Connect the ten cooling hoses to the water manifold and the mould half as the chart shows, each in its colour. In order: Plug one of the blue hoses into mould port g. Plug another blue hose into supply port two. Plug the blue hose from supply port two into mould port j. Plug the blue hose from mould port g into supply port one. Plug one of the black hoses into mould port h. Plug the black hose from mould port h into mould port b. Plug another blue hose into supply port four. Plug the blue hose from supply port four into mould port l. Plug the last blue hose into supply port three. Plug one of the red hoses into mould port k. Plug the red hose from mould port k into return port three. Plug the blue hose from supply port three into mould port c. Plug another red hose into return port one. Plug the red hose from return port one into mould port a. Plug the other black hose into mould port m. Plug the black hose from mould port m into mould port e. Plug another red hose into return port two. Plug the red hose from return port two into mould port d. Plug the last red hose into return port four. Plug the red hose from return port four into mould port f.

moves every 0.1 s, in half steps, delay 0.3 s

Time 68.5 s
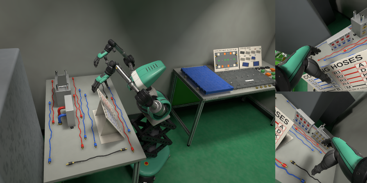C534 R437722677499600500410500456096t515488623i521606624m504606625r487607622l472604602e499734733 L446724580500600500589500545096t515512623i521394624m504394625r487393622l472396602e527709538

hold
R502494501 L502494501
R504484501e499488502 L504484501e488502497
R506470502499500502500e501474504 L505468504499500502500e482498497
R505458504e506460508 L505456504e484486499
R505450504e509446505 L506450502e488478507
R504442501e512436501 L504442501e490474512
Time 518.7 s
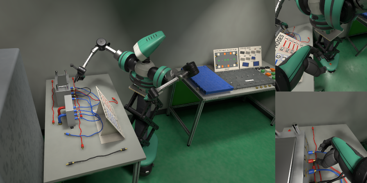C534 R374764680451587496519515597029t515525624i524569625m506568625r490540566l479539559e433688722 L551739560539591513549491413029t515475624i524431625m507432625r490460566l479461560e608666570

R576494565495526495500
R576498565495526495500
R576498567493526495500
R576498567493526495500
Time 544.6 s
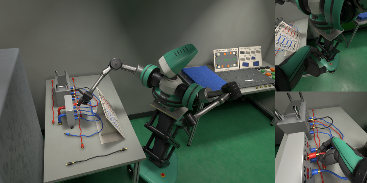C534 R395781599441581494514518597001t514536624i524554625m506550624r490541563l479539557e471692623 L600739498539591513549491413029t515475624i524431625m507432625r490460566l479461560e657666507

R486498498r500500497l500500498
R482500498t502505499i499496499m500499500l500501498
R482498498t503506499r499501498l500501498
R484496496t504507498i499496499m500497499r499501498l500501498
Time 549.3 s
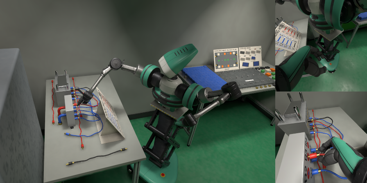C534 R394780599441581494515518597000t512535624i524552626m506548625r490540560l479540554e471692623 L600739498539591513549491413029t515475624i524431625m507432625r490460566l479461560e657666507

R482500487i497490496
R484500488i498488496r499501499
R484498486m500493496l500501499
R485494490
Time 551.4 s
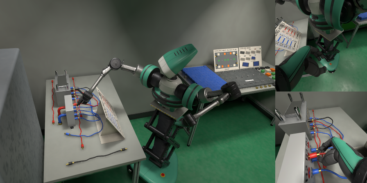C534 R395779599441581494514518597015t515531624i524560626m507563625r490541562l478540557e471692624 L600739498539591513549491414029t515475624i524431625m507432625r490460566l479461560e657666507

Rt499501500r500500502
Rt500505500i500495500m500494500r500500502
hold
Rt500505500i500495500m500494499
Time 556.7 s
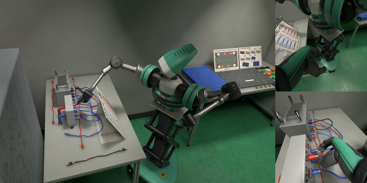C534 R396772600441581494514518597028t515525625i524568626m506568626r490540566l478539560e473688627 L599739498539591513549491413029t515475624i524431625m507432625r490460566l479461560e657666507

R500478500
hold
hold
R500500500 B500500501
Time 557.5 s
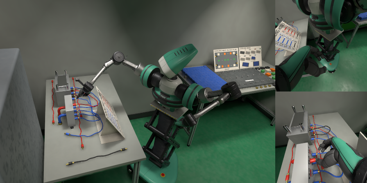C534 R397760598441581493514518597028t515525625i524568625m506568626r490540566l478539560e475682630 L600739498539591513550491414029t515475624i524431625m507432625r490460566l479461560e658666507

B511518562
B510518559
B508514549
B506509532
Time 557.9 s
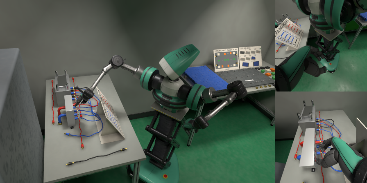C534 R401760562443581485499518598028t515525625i524568625m506568626r490540566l478539560e473682606 L617739493537591519562491422029t515475624i524431625m507432625r490460566l479461560e672666512

B504503516
B507498512
B515493521
B524489534
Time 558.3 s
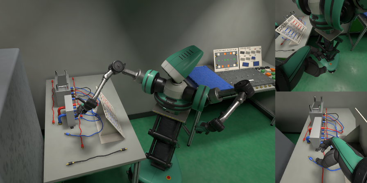C534 R407759539445581479489518598028t515525625i524568625m506568626r490540566l478539560e474682589 L629739492534591523570491429029t515475624i524431625m507432625r490460566l479461560e681666516

B531486544
B535485550
B536485552
B534485549
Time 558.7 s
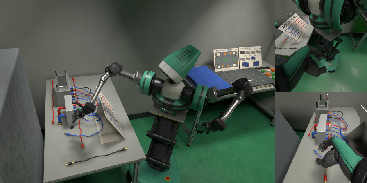C534 R404760518447581474480518596028t515525625i524568625m506568626r490540566l478539560e466682573 L629739491532591525576491436029t515475624i524431625m507432625r490460566l479461560e679666518

B529487542
B521490531
B511495517
hold
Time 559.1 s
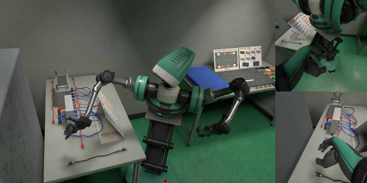C534 R402760481451581467467518593028t515525625i524568625m506568626r490540566l478539560e457682546 L629739486529591530584491447029t515475624i524431625m507432625r490460566l479461560e676666521

hold
hold
hold
hold
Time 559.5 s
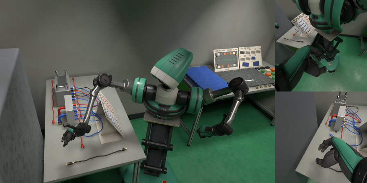C534 R404760474452581466465518592028t515525625i524568625m506568626r490540566l478539560e456682540 L630739485528591530586491449029t515475624i524431625m507432625r490460566l479461560e675666522

hold
hold
hold
hold
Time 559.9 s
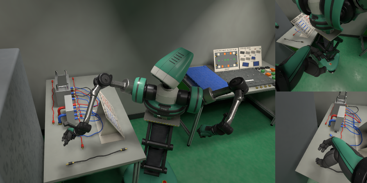C534 R403760474452581466465518592028t515525625i524568625m506568626r490540566l478539560e456682540 L630739485528591530586491449029t515475624i524431625m507432625r490460566l479461560e675666522

hold
hold
R496498505
R494494518501504498500e501490508
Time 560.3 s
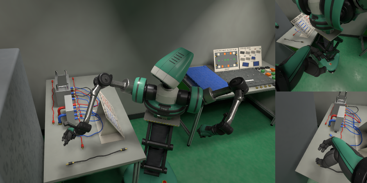C534 R404760475452581466465518592028t515525625i524568625m506568626r490540566l478539560e456682540 L630739485528591530586491449029t515475624i524431625m507432625r490460566l479461560e675666522

R489490537501508498500e503482515
R484486553501512498500e505474524
R478486574501516496500e504470534
R476482590500522493500e507462543
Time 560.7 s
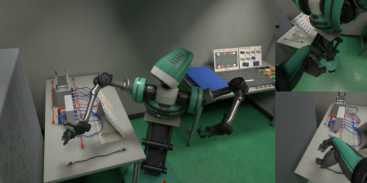C534 R402759478452581467467518593028t515525625i524568625m506568626r490540566l478539560e456680542 L630739485528591530586491449029t515475624i524431625m507432625r490460566l479461560e675666522

R477486609500526490500e510462550
R480488621500530487500e510462556
R487494629498532486500e511468561
R496498630495534486500e511470564
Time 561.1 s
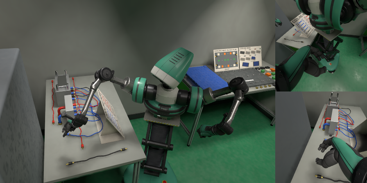C534 R398756496451583474481519596028t515525625i524568625m506568626r490540566l478539560e458673551 L630739485528591530586491449029t515475624i524431625m507432625r490460566l479461560e675666522

R504506626495536484500e511478564
R511510614492534484500e509482560
R516516598492530484500e507490553
R519514577494526485500e507494543
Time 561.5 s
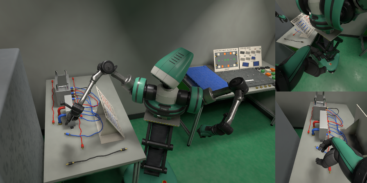C534 R397756523455587481506524597028t515525625i524568625m506568626r490540566l478539560e460667564 L630739485528591530586491449029t515475624i524431625m507432625r490460566l479461560e675666522

R516514555496520489500
R511508531498512493500
R505502514
R500500503
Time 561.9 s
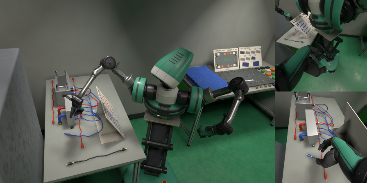C534 R401760541460590484527528592028t515525625i524568625m506568626r490540566l479539560e462665574 L630739485528591530586491449029t515475624i524431625m507432625r490460566l479461560e675666522

hold
hold
R500518500
R500540500
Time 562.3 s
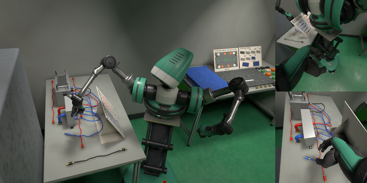C534 R401760541461591485528527592028t515525625i524568625m506568626r490540566l479539560e462665575 L630739485528591530586491449029t515475624i524431625m507432625r490460566l479461560e675666522

R500562500
R498574499
R498580499
R501580498
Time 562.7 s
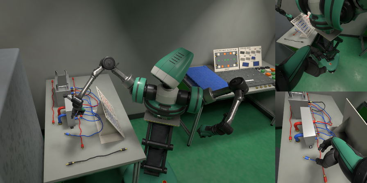C534 R401767541461591485528527592028t515525625i524568625m506568626r490540566l478539560e459668573 L630739485528591530586491449029t515475624i524431625m507432625r490460566l479461560e675666522

R501580498
R500576500500498500500
R500562500
R502544501
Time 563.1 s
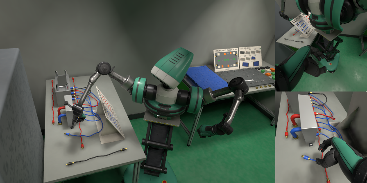C534 R401784541461591485528527592028t515525625i524568625m506568626r490540566l478539560e453677570 L630739485528591530586491449029t515475624i524431625m507432625r490460566l479461560e675666522

R502524501
hold
hold
R500498500
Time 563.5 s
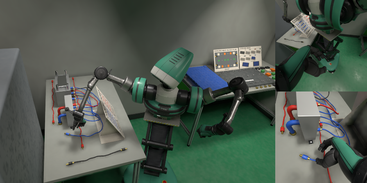C534 R401794541462591485527527592028t515525625i524568625m506568626r490540566l478539560e449684568 L630739485528591530586491449029t515475624i524431625m507432625r490460566l479461560e675666522

hold
hold
R483506492507498498500
R467512487514496495500
R454518485519496495500
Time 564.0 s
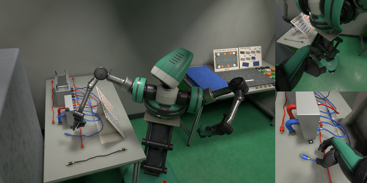C534 R401794541462591484527527592028t515525625i524568625m506568626r490540566l478539560e449684568 L630739485528591530586491449029t515475624i524431625m507432625r490460566l479461560e675666522

R448518483521494496500e479572474
R450522487522496497500e486570462
R457526490520498497500e495558448
R469534494514498498500e502542438
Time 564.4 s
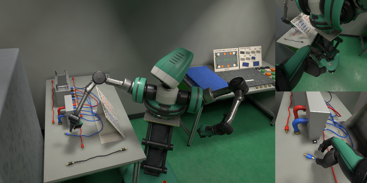C534 R392797538466594495525515596028t515525625i524568625m506568626r490540566l478539560e445696565 L630739485528591530586491449029t515475624i524431625m507432625r490460566l479461560e675666522

R483534492e504526448
R495532496e504516468
R498524499500498500500
R500514500
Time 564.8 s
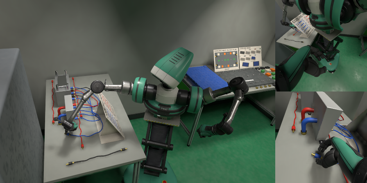C534 R386804537468595504524504597028t515525625i524568625m506568626r490540566l478539560e445706553 L630739485528591530586491449029t515475624i524431625m507432625r490460566l479461560e675666522

R500506500
hold
hold
R501502498t500503500i500498500m500498500
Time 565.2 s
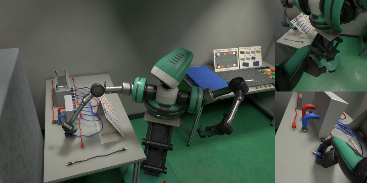C534 R386807537468595504523504597028t515525625i524568625m506568625r490540566l478539560e445708551 L630739485528591530586491449029t515475624i524431625m507432625r490460566l479461560e675666522

R504502498t500506500i500495500m500495500
Ri500494500
Rt500505500i500494500m500495500
Rt500505500i500494500m500495500
Rt500505500i500494500m500495500
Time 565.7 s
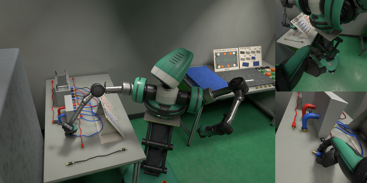C534 R386807537468595504523504597018t515530625i524563626m507564625r490540566l478539560e445708551 L630739485528591530586491449029t515475624i524431625m507432625r490460566l479461560e675666522

Rt500504499i499497499m500499500
Rt501511496i498495498m499497498r500500498l500501499
Rt501518494i498492497m499494497r500500497l501500497
Rt502520493i498491497m499492497l501501497
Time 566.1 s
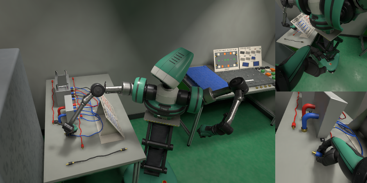C534 R386807537468595504523504597015t515531625i525560626m507561626r490540566l478539560e445708551 L630739485528591530586491449029t515475624i524431625m507432625r490460566l479461560e675666522

R502500501i498490497r500500497
Rr500500497l501500498
Ri499489496m500492496l500500498
R500500500r500500497l500500498
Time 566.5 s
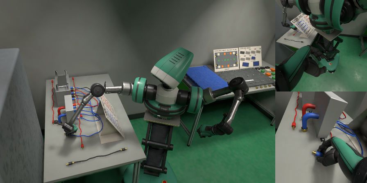C534 R386807537468595504523504597013t515533624i523560626m506561625r490540562l479540556e445708551 L630739485528591530586491449029t515475624i524431625m507432625r490460566l479461560e675666522

hold
Rt501513496i498493498m499495498r500501497l500501498
Rl500501498
R500496500r500501498l500501498
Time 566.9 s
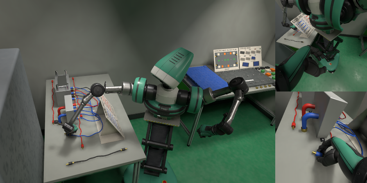C534 R386807537468595504523504597012t515532624i524559626m507561625r490540560l479540554e445708551 L630739485528591530586491449029t515475624i524431625m507432625r490460566l479461560e675666522

R500482500m500494498r500501498l500501498
R500462500
R500434500
R502412501r499502499
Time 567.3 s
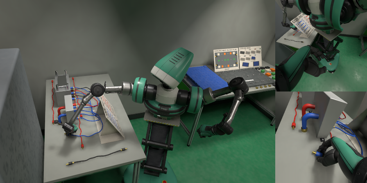C534 R386806537468595504523504597013t515532624i524560626m506561625r490541557l478541552e445707552 L630739485528591530586491449029t515475624i524431625m507432625r490460566l479461560e675666522

R503394500t502514496i499492497
R504388501t502516495i499491497m499493497
R520388507t502518494i499490496m499492496
R541400519t502519493m500491496
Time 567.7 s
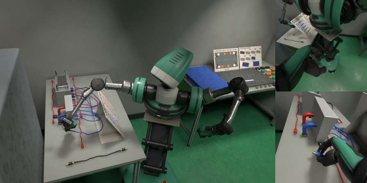C534 R386789537468595503523504597013t515532624i524560626m506562625r490543556l478542551e445697560 L630739485528591530586491449029t515475624i524431625m507432625r490460566l479461560e675666522

R570428533501498498500
R590458546
R597482561503498500500
R588494575503496500500
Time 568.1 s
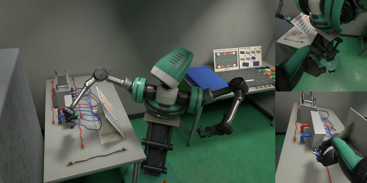C534 R394769540467594503522505597012t515533624i525559625m507561625r490543556l478542551e451681568 L630739485528591531586491449029t515475624i524431625m507432625r490460566l479461560e675666522

R562500593504492498500
R533500608502490497500e546458555
R503498615502488497500e540474563
R481498614503486500500e534482554
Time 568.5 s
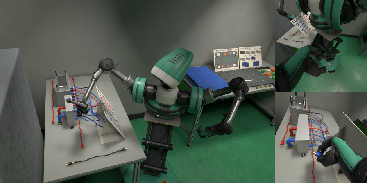C534 R412767555467594503518504598012t515533624i525559625m507561625r490543556l478542551e461667578 L630739485528591530586491449029t515475624i524431625m507432625r490460566l479461560e675666522

R469500613503486500500
R467500613504486498500
R467498613504486498500
R467498613504486501500t503519494
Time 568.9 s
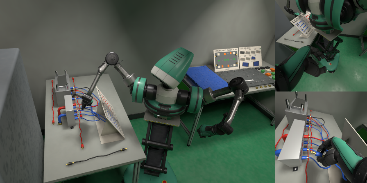C534 R409768578467594500509502600012t515533624i525559625m507561625r490543556l478542551e469662589 L630739485528591530586491449029t515475624i524431625m507432625r490460566l479461560e675666522

R465496614503486502500
R464496616503486502500e510498513
R463496615504486501500
R464498613504484501500
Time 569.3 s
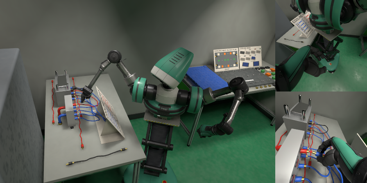C534 R402768604468595499497501600012t515532624i525559625m507561625r490543556l478542551e473661594 L630739485528591530586491449029t515475624i524431625m507432625r490460566l479461560e675666522

R465498612503484500500
R464496613503486502500
R463496615503486502500e481522508
R463496615504486501500e475528503
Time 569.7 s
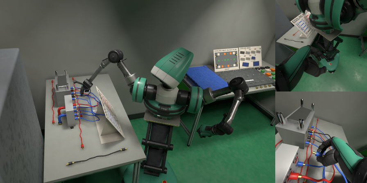C534 R395768628468595497486499599012t515532624i525559625m507561625r490543556l478542551e474663598 L630739485528591530586491449029t515475624i524431625m507432625r490460566l479461560e675666522

R462494612504486501500
R461496611503484502500
R461502611503484502500
R465512604503486502500
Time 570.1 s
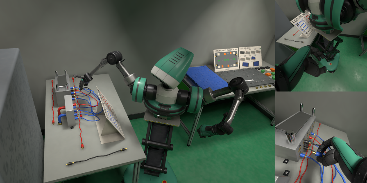C534 R389768648469595495478497597012t515532624i525559625m507561625r490543556l478542551e470669603 L630739485528591530586491449029t515475624i524431625m507432625r490460566l479461560e675666522

R477530570503492502500
R486540532
R491526506
R496508499
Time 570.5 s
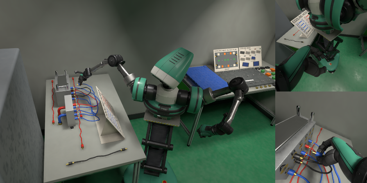C534 R384772668468595493469497595012t515532624i525559625m507561625r490543556l478542551e472683616 L630739486528591530586491449029t515475624i524431625m507432625r490460566l479461560e675666522

R497496500502500501500t503514496i498494498m499494498
hold
hold
R500500500t502514496i498493498
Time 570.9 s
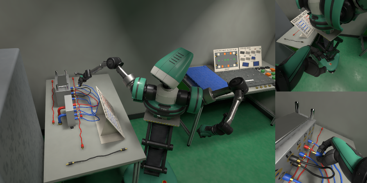C534 R383776669468595494469495595013t515532624i524559625m507561625r490543556l478542551e469685616 L630739485528591530586491449029t515475624i524431625m507432625r490460566l479461560e675666522

hold
hold
R488502496
R473504492500498500500
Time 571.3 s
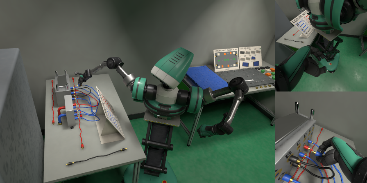C534 R383776669468594494468495595013t516532625i523560626m506561625r490543556l478542551e469685616 L630739485528591530586491449029t515475624i524431625m507432625r490460566l479461560e675666522

R458508486501496498500
R452510484501496498500t500513496i499492497
R452510484
R463504486500498500500
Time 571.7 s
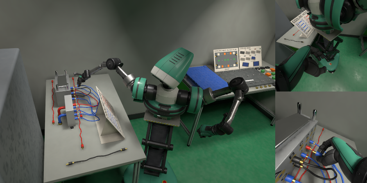C534 R378777668468595494467495594013t517532625i523560626m506561625r490543556l478542551e468689616 L630739485528591530586491449029t515475624i524431625m507432625r490460566l479461560e675666522

R474500491
R480498493
R485498496
R490500497
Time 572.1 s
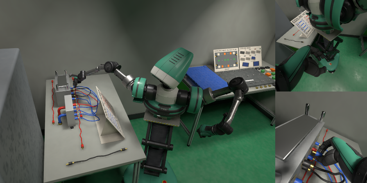C534 R370778665469595493466495594013t516532625i524560625m506561625r490543556l478542551e464696616 L630739485528591530586491449029t515475624i524431625m507432625r490460566l479461560e675666522

R496500499
hold
hold
hold
